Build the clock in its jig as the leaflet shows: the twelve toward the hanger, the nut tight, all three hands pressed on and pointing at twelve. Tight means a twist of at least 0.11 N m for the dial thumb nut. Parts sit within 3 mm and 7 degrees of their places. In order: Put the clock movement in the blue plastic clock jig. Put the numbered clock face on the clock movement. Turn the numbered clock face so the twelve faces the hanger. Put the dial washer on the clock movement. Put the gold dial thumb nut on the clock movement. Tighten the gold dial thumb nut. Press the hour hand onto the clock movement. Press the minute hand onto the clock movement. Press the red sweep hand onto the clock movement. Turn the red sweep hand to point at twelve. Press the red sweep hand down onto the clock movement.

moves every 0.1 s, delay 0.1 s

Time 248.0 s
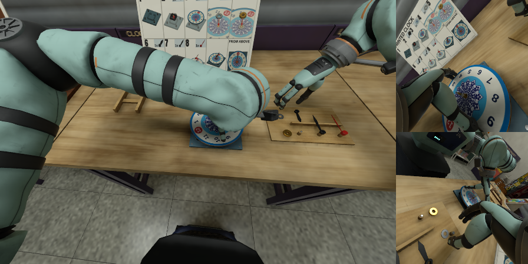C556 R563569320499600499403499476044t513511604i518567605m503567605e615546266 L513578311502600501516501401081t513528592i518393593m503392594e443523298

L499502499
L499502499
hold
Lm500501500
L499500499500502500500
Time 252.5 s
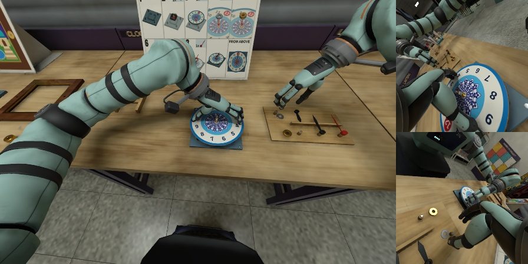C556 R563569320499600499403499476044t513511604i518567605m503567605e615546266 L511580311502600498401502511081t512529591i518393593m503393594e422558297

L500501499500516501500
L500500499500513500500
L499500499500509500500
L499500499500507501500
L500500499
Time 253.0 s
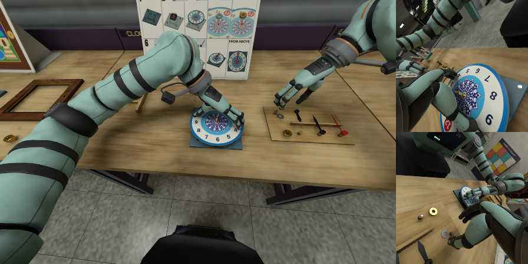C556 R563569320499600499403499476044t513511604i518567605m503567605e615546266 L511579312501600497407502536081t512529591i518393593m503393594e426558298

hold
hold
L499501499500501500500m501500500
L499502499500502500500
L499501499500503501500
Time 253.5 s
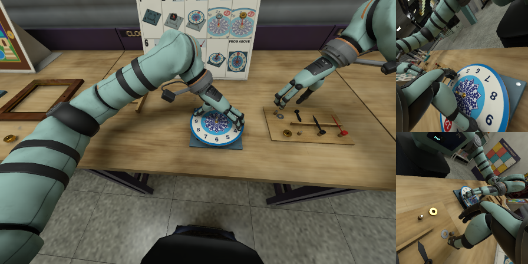C556 R563568320499600499403499476044t513511604i518567605m503567605e615546266 L511579312501600497408502539081t512529591i518393593m504393594e427558298

L499501499500503501500
Lm500501501
hold
Lt501500500
hold
Lm500501501
L499497499
L499494499
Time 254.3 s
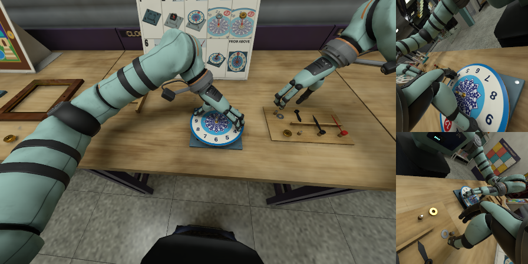C556 R563569320499600499403499476044t513511604i518567605m503567605e615546266 L511579312500600497409502542081t513529591i518393593m504393594e428558298

L500491499
L500489499t500499501
L500487499500499500500m500499499
L500485499500497500500
L499479499501495500500
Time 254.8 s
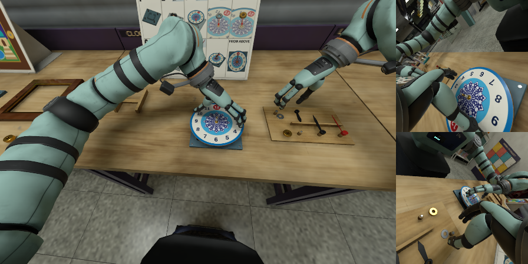C556 R563568320499600499403499476044t513511604i518567605m503567605e615546266 L511574312500600497409501541081t513528592i518393593m504393594e428555299

L498476498500493499500
L496480499500489498500
L494487500500487498500
L495493500500492498500
L498497500500497499500
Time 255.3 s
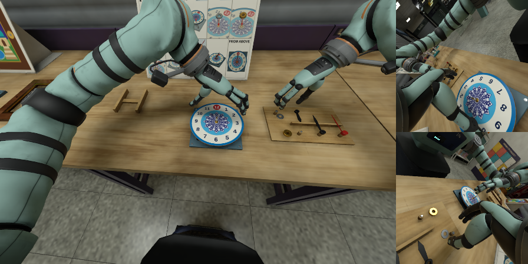C556 R563568320499600499403499476044t513511604i518567605m503567605e615546266 L510565312502600498403503524081t513528592i518393593m504392594e425549298

hold
hold
Re499505505 L494495500500493499500t499497502i500503502m500503502e492504502
L487492503500487498500t499492505i500509506m500509506
L481492506500485497500t500489508i500512509m500512509
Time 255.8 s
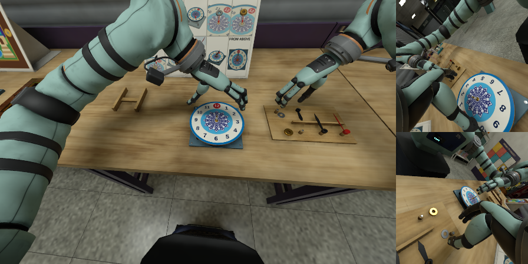C557 R563567318499600499403499475044t513511604i518567605m503567605e615544265 L508562311504600498401504516081t513527593i518395594m504394595e422547297

L479491507500484497500t500491506i500511508m500512508
L477495505500484497500t500494504i500512507m500512506
L477496506500484497500t500496502i500515504m500513503
L478497507500484497500t500496502i500514502m500512501
L480498506500484497500t500494503i500507501m500511501
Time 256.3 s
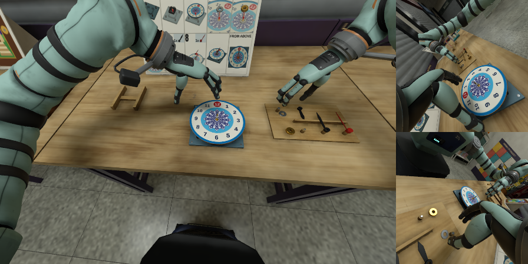C557 R563566318499600499403499475044t513511604i518567605m503567605e616544265 L497559314510599500402510486081t513515601i517416605m504414605e408546292

L481498505500485497500t500492503i500506500m500506500
L482498505501485497500t500488502m500505500
L484499505502484497500t500490501
L485501504503484498500
L485502504503485498500t500495500
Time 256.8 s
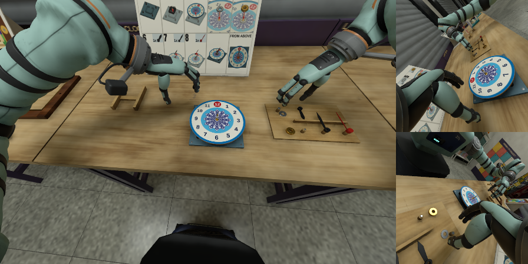C557 R563566318499600499403499475044t513511604i518567605m503567605e616544265 L488559318515599506411516458065t513501604i517424605m504423605e397544284

L486502504503485497500t500495500i500503500m500502500
L486503503503485497500t500497500i501500500m500501500
L486504503504485497500
L486505504504484497500i500499500
L487506505503484497500
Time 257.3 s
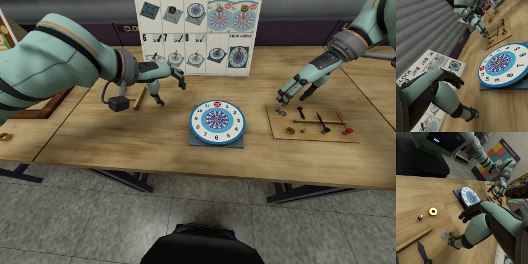C557 R563566318499600499403499475044t513511604i518567605m503567605e616544265 L480562320517597517428525435060t513497604i518425605m504425605e389543277

L488507505503485497500
L488508504504485498500
L488509504504484498500
L488509505503484497500
L488509505503484497500
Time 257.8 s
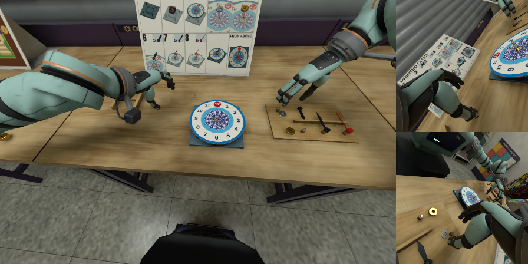C557 R563566318499600499403499475044t513511604i518567605m503567605e616544265 L474567324516595528452532419060t513497604i518425605m504425605e386545274

L489510504504485497500
L490509503504487498500
L492509503503488498500
L495507502502491499500
L496504500501495500500
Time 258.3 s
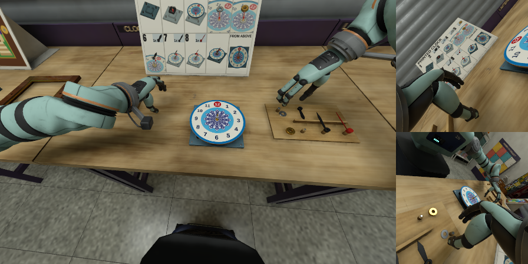C557 R563566318499600499403499475044t513511604i518567605m503567605e616544265 L469573327512592537476539411060t513497604i518425605m504425605e385550273

L498501499501497500500
hold
L500498499500500500500
hold
hold
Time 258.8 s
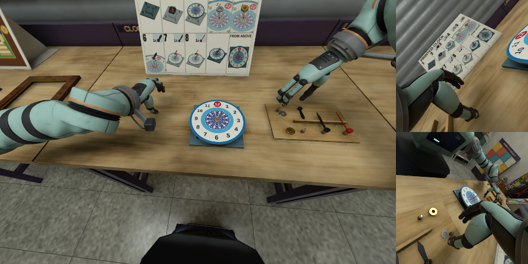C557 R563566318499600499403499475044t513511604i518567605m503567605e616544265 L468574327511592539479540411060t513497604i518425605m504425605e386551274

hold
hold
L501499499
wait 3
Rt500499500i500501500
Rt500495501i499507501m500492498
Rt500487501i497512501m501476483
Rt500482499i496518499m501471466
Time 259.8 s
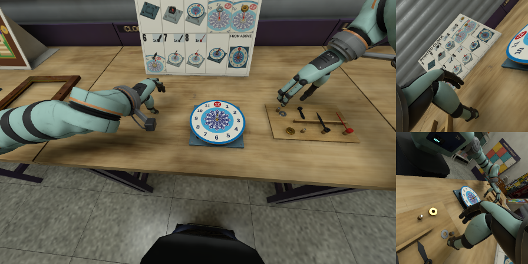C557 R563566318499600499403499475047t513508605i517572606m503562604e616544265 L468574327511592539479540411060t513497604i518425605m504425605e386551274

Rt500484498i496513498m501481467
Ri498508498m500493479
Ri499503499m501498491
Rm501499494
hold
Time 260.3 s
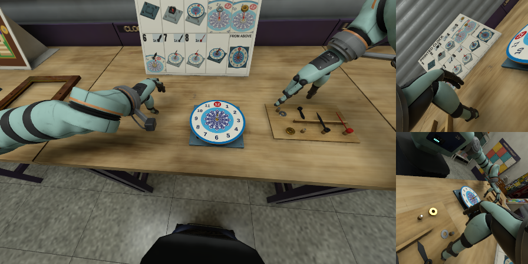C557 R563566318499600499403499475060t512490603i513588604m505537566e616544265 L468574327511592539479540411060t513497604i518425605m504425605e386551274

R500499499501499500500t500508500i499495501
R500500499t500512497i499490498
R500501499500498500500t500514491i500489495
R500503499500497500500t500513487i500488488
R500505499500497500500t500511490i500489489
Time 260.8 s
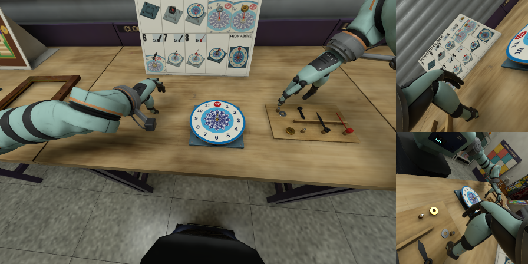C557 R563567318499600500404499473039t513504598i513576601m506536563e615544265 L468574327511592539479540411060t513497604i518425605m504425605e386551274

R501506499500496500500t501511494i501490492
R501506499500495500500t500503499i500500499
R501505499500496500500t500506499i501493498m500500498
R500505499500496500500t500503500i500496500m500500499
R500505498500496500500t500504499i501493498m500500499
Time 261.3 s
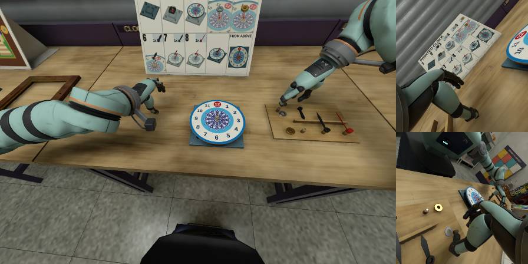C557 R564570318499600500406499466022t513516591i513564592m506536562e615546266 L468574327511592539479540411060t513497604i518425605m504425605e386551274

R500504498500497500500t500498500i500499500m500500501
R500502499t500499499i500497499
R499500499500499499500t501505499i501493498m500500498
Rt500499500i500501500m499500500
Rt500499500m500500501
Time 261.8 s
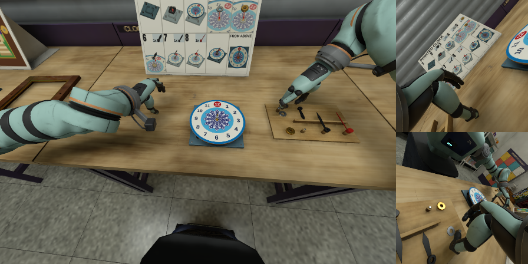C557 R563573318500600499408499462015t513519590i515557590m506536561e614547266 L468574327511592539479540411060t513497604i518425605m504425605e386551274

hold
hold
R500500499
R500501499
R500502499
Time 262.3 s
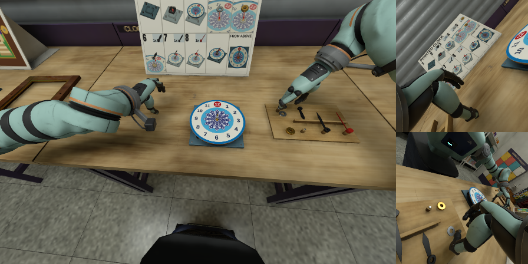C557 R564573318500600499408499462020t513517590i514561591m506536563e614547267 L468574327511592539479540411060t513497604i518425605m504425605e386551274

R499503499
R499505499
R499506500
R500506500
R500507500
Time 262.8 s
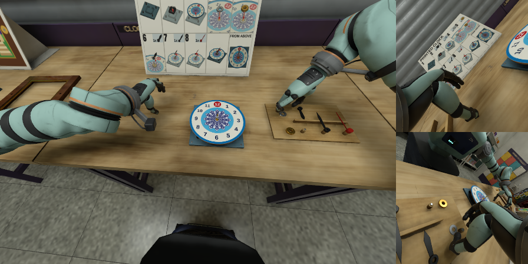C557 R563576318500600499408499462020t513517590i514561591m506536563e614549267 L468574327511592539479540411060t513497604i518425605m504425605e386551274

R500507500
R500506499
R500505499
R500504499
R500502498
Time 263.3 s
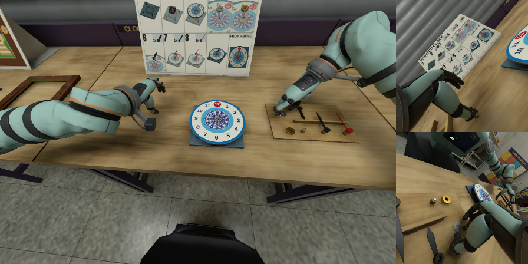C557 R563580319500600499408499462020t513517590i514561591m506536563e614552266 L468574327511592539479540411060t513497604i518425605m504425605e386551274

R499501498
hold
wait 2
R501499498
R502499498
R501499498
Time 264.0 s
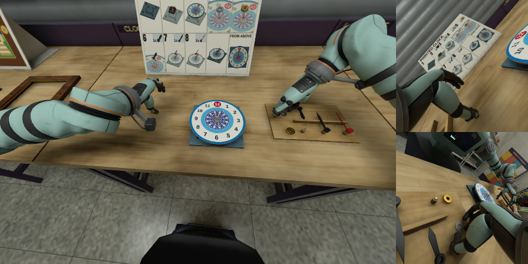C557 R563581318500600499408499462020t513517590i514561591m506536563e614552266 L468574327511592539479540411060t513497604i518425605m504425605e386551274

R501500498
hold
hold
hold
Rt501504501i500496501
hold
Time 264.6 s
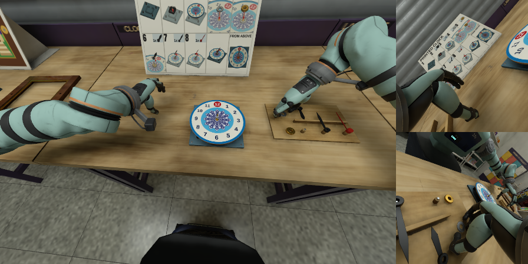C557 R564582318500600499408499462019t513517590i514561591m506536563e614553266 L468574327511592539479540411060t513497604i518425605m504425605e386551274

Rt501504500i501496500
Rt501503500i501495500
Ri500495500
Rt500502500i500495500
Rt500503500i500495501
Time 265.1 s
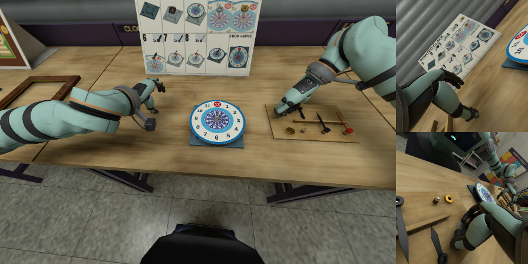C557 R564582318500600499408499462010t515522591i515554591m506536563e614553266 L468574327511592539479540411060t513497604i518425605m504425605e386551274

Rt500503500i501495501
Rt500500499i500499500
Rt500502498i501498498m500500499
Rt500504498i500497498m500500497
hold
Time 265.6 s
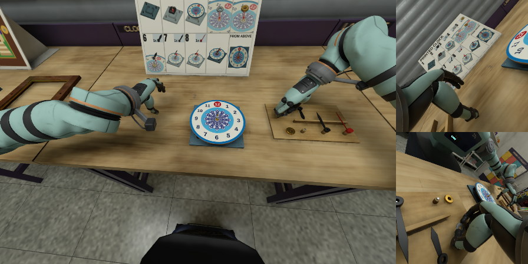C557 R564582318500600499408499462009t514523591i515552592m506536562e614553266 L468574327511592538479540411060t513497604i518425605m504425605e386551274

Ri500495498m500500497
R500497498i501495498m500500497
R500493498
R500490499m500500497
R499489499
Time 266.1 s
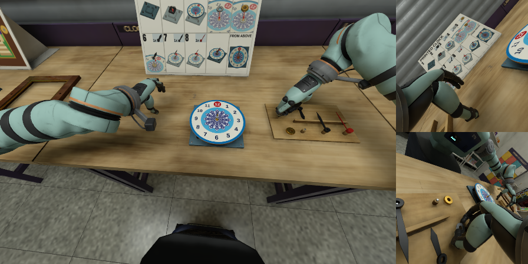C557 R564580318500600499408499462008t514523591i515552592m506537558e614552266 L468574327511592539479540411060t513497604i518425605m504425605e386551274

R499489499
R500489499m500501498
R500490499
R500490499
R500492499
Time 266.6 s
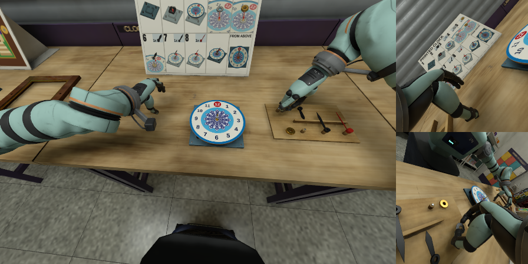C557 R564575318500600499408499462009t514523591i515552592m506538554e614549266 L468574327511592539479540411060t513497604i518425605m504425605e386551274

R500495498
hold
hold
hold
R497496499 L502498499
R494492499501501500500 L503498499
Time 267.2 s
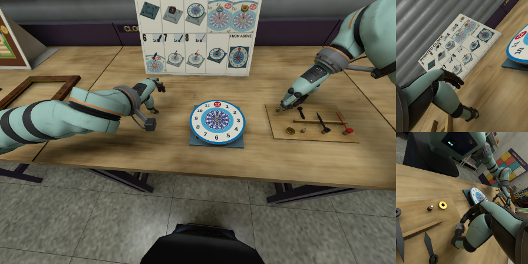C557 R564574318500600499408499462009t514523591i515552592m506538554e614548266 L468574327511592539479540411060t513497604i518425605m504425605e386551274

R490488498501502500500 L505499498
R486486496500503501500 L507499497
R482486496500504501500 L508499497
R479487497500505500500 L509498498
R478490496500505500500 L510498497
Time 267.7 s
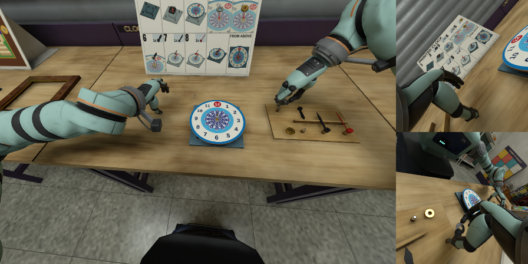C557 R556568317499600500406499467009t514523591i515552592m506538554e613546267 L472574327511592538479540411060t513497604i518425605m504425605e389553277

R477494495500505500500 L510498497
R477496495500506501500 L510498497
R477497495500506501500 L510498497
R477497494500505500500 L510499497
R476497494500505500500 L509499497
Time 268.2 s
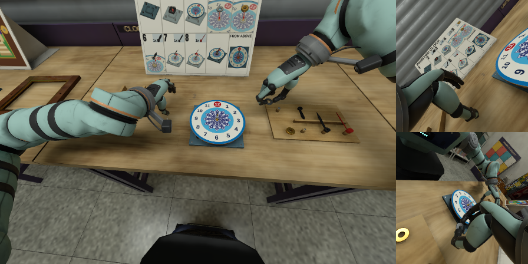C557 R544566315500600500403499477009t514523591i515552592m506538554e610545270 L477574326511592539479540411060t513497604i518425605m504425605e394555281

R475497493500506501500 L509498497
R475497493501506501500 L510498497
R474497493501506500500 L510498497
R473498493500505500500 L509498497
R473498494500505501500 L508498497
